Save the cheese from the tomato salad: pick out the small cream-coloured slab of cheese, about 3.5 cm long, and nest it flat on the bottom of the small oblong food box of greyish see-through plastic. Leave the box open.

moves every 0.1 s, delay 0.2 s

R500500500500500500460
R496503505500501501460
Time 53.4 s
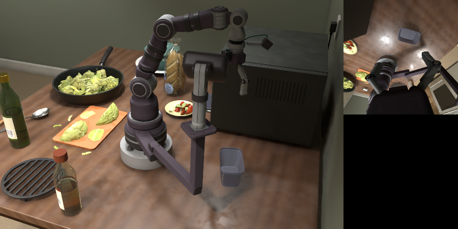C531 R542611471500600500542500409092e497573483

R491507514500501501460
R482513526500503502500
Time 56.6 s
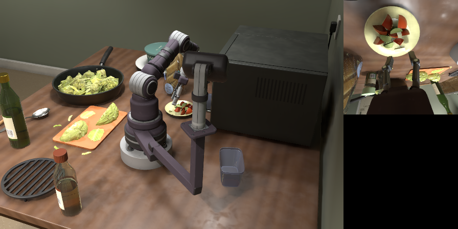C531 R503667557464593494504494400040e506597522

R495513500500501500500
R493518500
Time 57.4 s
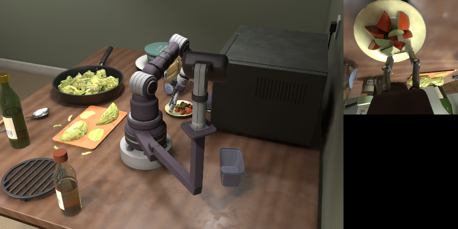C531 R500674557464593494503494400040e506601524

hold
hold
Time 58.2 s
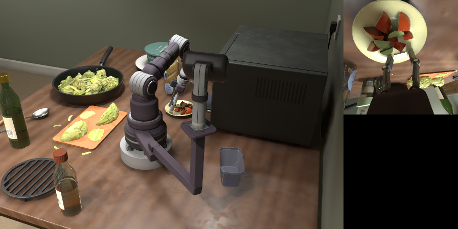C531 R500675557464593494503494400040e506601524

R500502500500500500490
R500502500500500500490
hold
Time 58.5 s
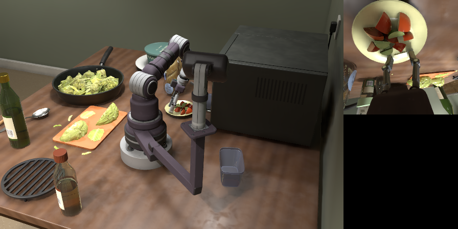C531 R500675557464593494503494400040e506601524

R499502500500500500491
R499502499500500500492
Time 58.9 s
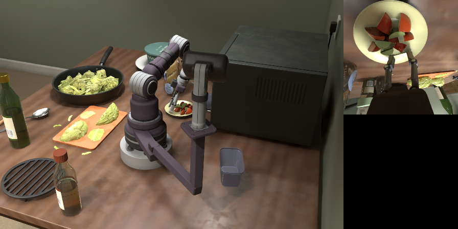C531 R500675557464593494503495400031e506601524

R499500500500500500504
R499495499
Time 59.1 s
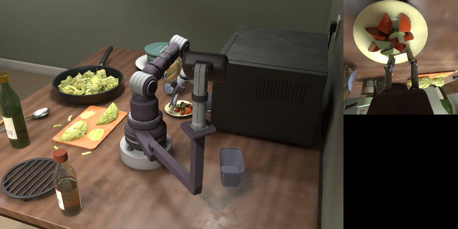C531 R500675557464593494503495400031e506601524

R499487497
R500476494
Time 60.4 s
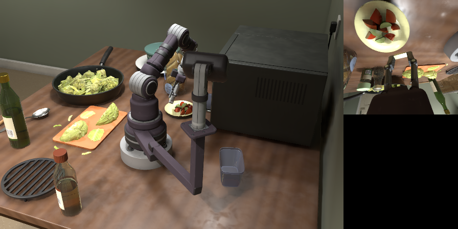C531 R501662552464593494503495400031e505590517

R504480451500501495500
R511481443501501493500
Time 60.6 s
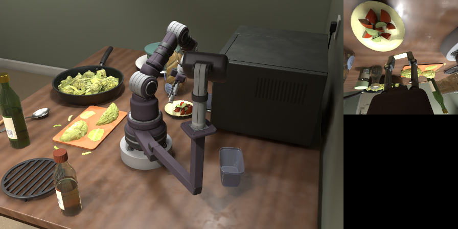C531 R500658546465594495502495400031e504585513

R517484439501501492500
R523488439501501491500
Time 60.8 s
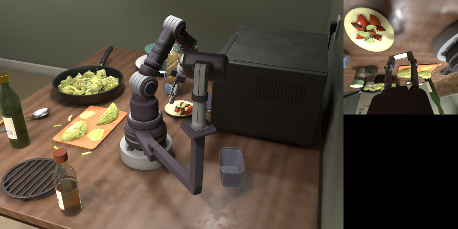C531 R501656539468595496502496400031e502582510

R527491439501501490500
R531494441501501489500
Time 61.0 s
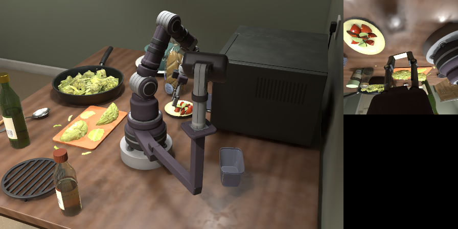C531 R505653527474597497500497400031e496574500

R533496441501502490500
R535498442501502492500
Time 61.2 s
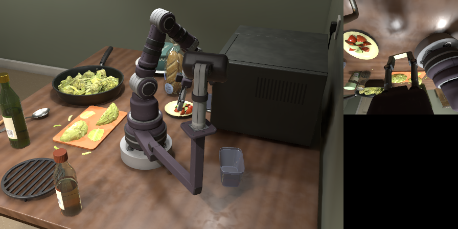C531 R510651516480598499500499400031e493572495

R535498443500501494500
R536499443
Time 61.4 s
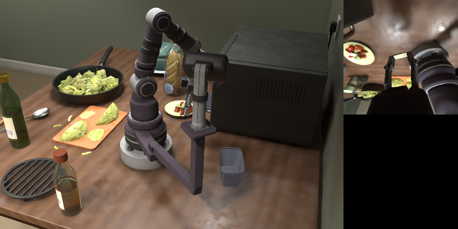C531 R515651509484599500498500400031e492572494

R537499442499501498500
R537500441
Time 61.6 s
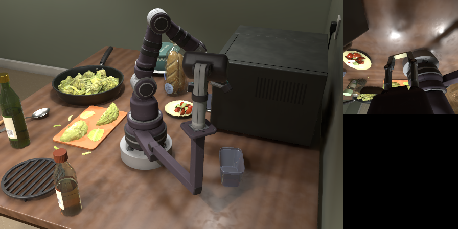C531 R522651497487599501498501400031e493572491

R536500440
R535502441
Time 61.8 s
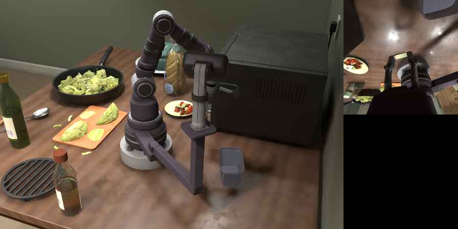C531 R529651488487599501497501400031e498573489

R534504443
R531506450
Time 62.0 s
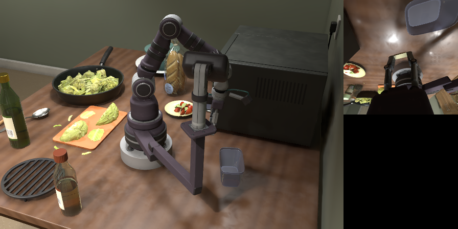C531 R535651478487599501497501400031e503576487

R526508457
R519508469
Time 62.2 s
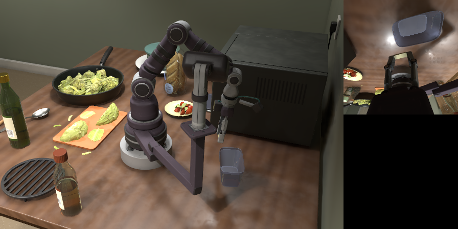C531 R540651469487599501497501400031e508580483

R513507479
R507505489
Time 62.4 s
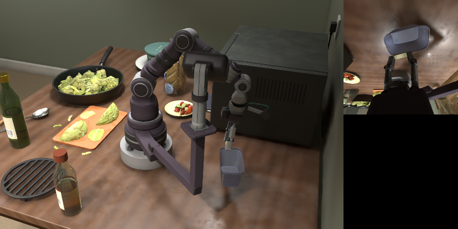C531 R543653464487599501497500400031e510582482

R504503494
hold
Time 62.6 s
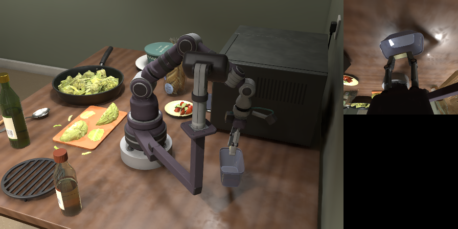C531 R545654460488599500497500400031e513585479

hold
hold
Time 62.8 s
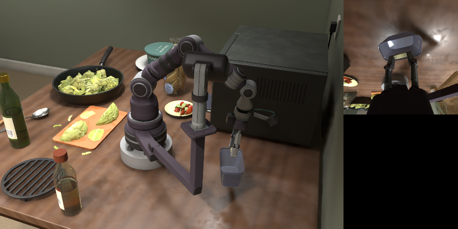C531 R545654460488599500497500400031e514585478

R500508500500501500500
R500517500
R500527499
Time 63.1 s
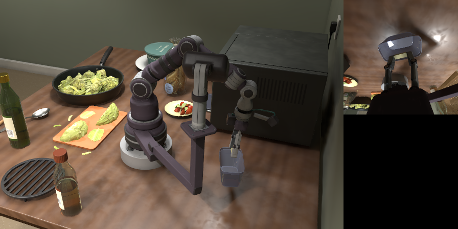C531 R546654460488599500497500400031e514586478

R500533499
R500535499
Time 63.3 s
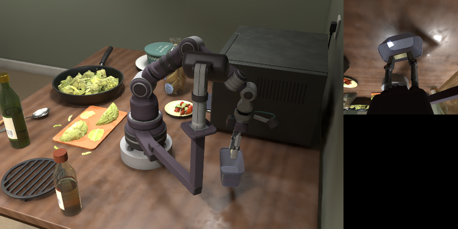C531 R546656460488599500496500400031e514586478

R499533499
R500528499
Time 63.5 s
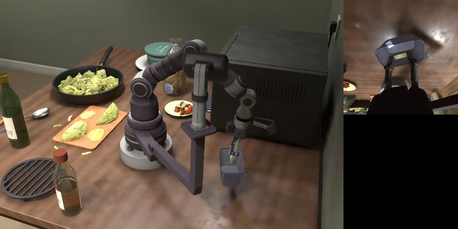C531 R546664459488599500496500400031e517590477

R500523500
R500516500
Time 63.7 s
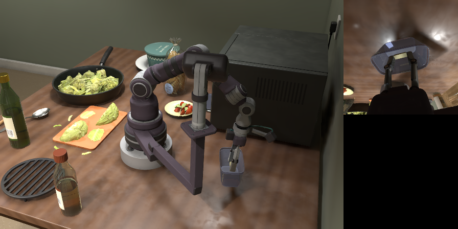C531 R545669459488599500496500400031e519593477

R500511500
R500506500
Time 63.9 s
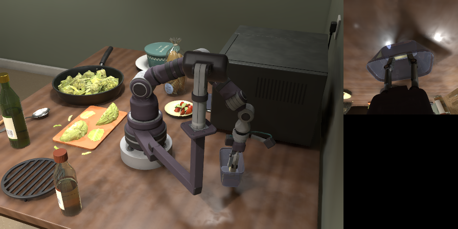C531 R545673459488599500496500400031e520595476

R500503500
hold
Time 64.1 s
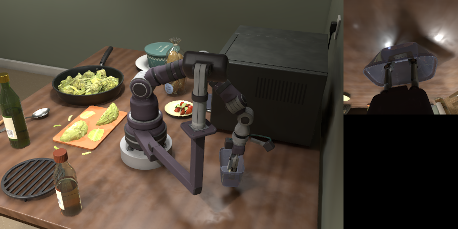C531 R545674459488599500496500400031e521596476

hold
R500501500500500500515
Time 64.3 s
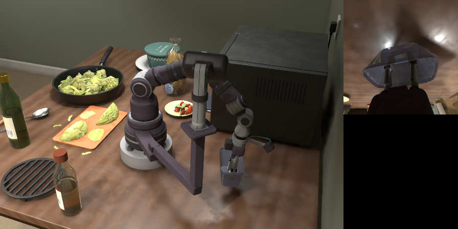C531 R545675459488599500496500400031e521596476

R500501500500500500509
hold
hold
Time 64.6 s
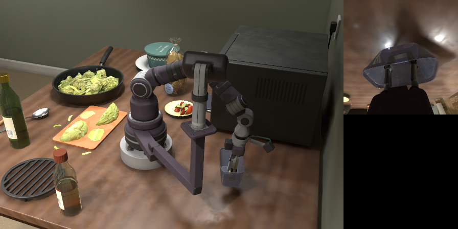C531 R545675459488599500496500400031e521596476

R500499500
R500492500
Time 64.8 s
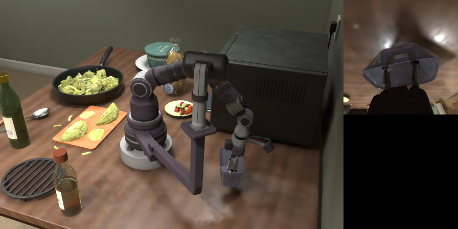C531 R545675459488599500496500400040e521596476

R500482500
R500469500
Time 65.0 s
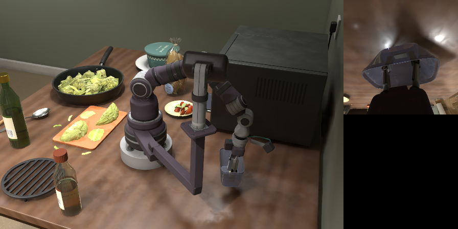C531 R545675459488599500496500400040e521596476

R500458500500500500540
R501449500500500500540
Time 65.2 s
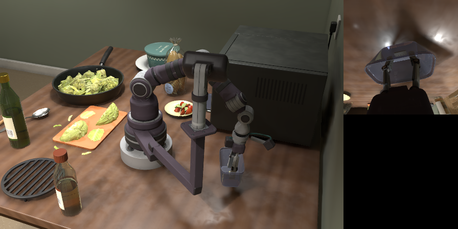C531 R545670459488599500496500400040e519593477

R502446500500500500540
R501454500500500501540
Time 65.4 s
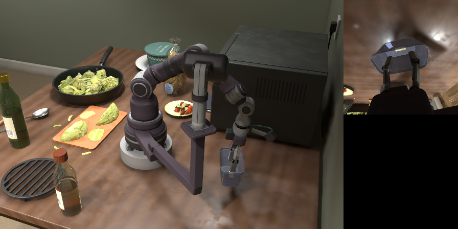C531 R546662459488599500496500400041e516589478

R501466500500500501540
R500480500500500501538
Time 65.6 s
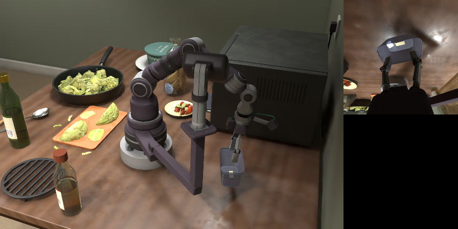C531 R546653459488599500496500400054e513585478

hold
hold
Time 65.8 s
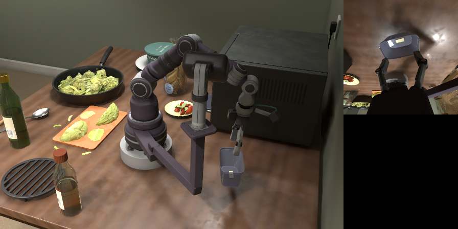C531 R546649459488599500496499400072e512584478

hold
hold
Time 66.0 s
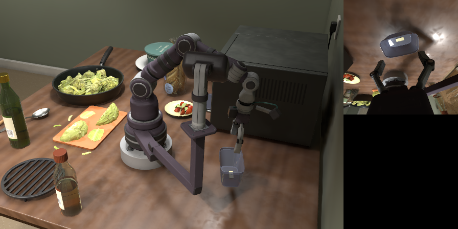C531 R546648459488599500496500400089e512584478

hold
hold
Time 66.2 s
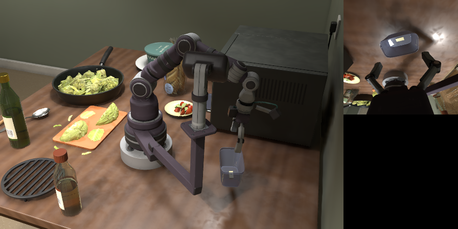C531 R546648459487599500496500400092e512584478

hold
hold
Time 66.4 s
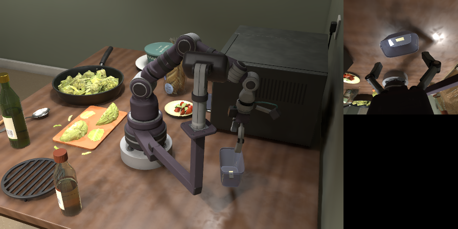C531 R546648459487599500496500400092e512584478

hold
hold
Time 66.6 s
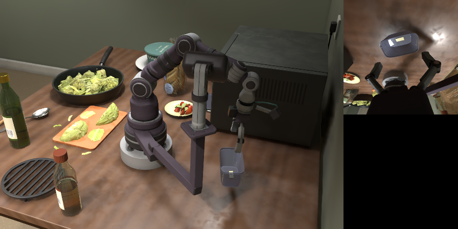C531 R546648459487599500496500400092e512584478

hold
hold
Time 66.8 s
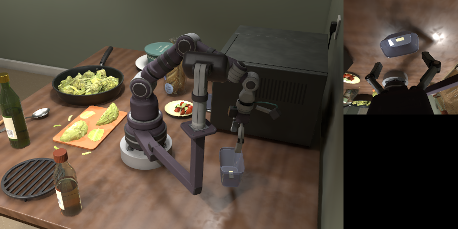C531 R546648459487599500496500400092e512584478

hold
hold
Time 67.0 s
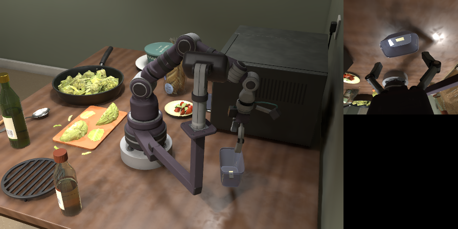C531 R546648459487599500496500400092e512584478

done
